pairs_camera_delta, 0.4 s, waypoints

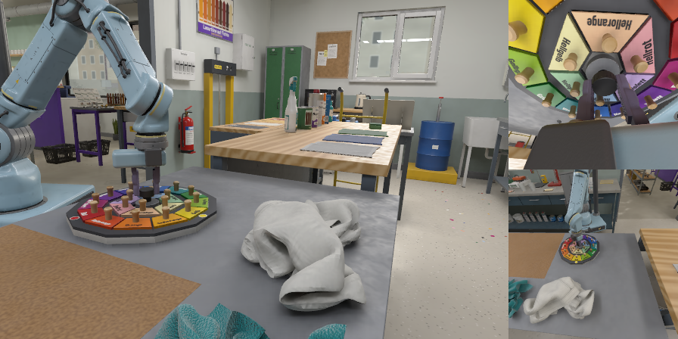R -222 41 716, -3 97 23, -93 6 -37, 29. Base. Camera 268, 3 -97 -23

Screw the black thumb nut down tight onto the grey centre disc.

position x=+0 y=+2 z=-3 rotation rx=-0.4 ry=+14.9 rz=+3.5 grip=-5 | base forward=+0 left=+0 turn_left=+0.0
